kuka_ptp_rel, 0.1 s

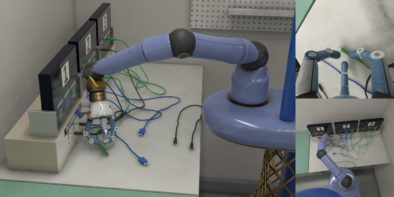R joints -43 68 -50 72 75 81 46, 564 264 833, -19 41 -89, 37 -81 -45, 24, tips 0 -20 133, 17 10 133, -17 10 132. Torso joints 524. Base. Camera 265 1606 1645, 10 -90 -42, -99 -11 1

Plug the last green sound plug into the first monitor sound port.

PTP_REL {A1 0.98, A2 0.97, A3 1.25, A4 -0.50, A5 0.88, A6 -0.06, A7 -0.75}
GRIP(24.0)
